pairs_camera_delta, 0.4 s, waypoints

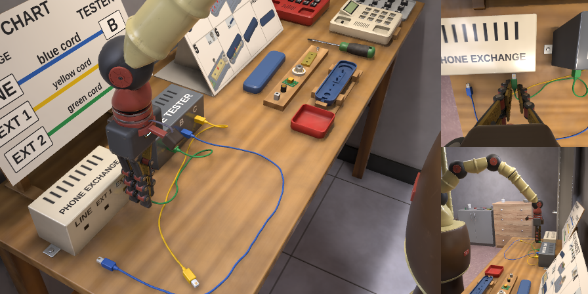R -144 84 904, -1 75 66, 49 -57 66, 13. Camera 716, 1 -75 -66

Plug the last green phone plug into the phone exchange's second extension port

position x=-9 y=-5 z=+4 grip=-13
